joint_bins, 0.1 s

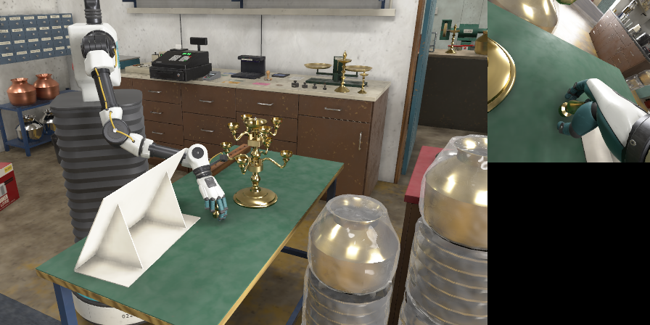R joints 4 29 69 -7 -59 74, 391 -554 14, 0 0 -100, 35 -94 0, 52, tips 15 13 124, 24 80 125, 7 80 125, -10 40 66, -21 40 59. Torso joints 395. Base. Camera 199 -1879 740, 20 91 -37, 98 -22 -1

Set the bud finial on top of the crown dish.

128 128 128 128 128 128 110 128 128 128 128 128 128 128 128 128 128 128 128 128 128 128 128 128 128 128
